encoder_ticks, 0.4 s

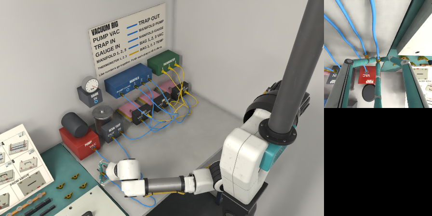R joints 12 -13 -49 77 -35 -67 -3, 596 142 34, 71 0 -71, 36 86 36, 11, tips 0 -13 199, 12 7 200, -8 5 199. Torso joints 532. Base. Camera -149 555 1101, 51 -57 -64, -74 -67 0
2189,1903,1495,2923,1648,1291,2008,11,0,-13,199,12,7,200,-8,5,199,532,0,0,2048

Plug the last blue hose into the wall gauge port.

2189,1899,1499,2961,1654,1259,1981,0,0,-7,197,6,-1,197,-6,5,198,532,0,0,2048
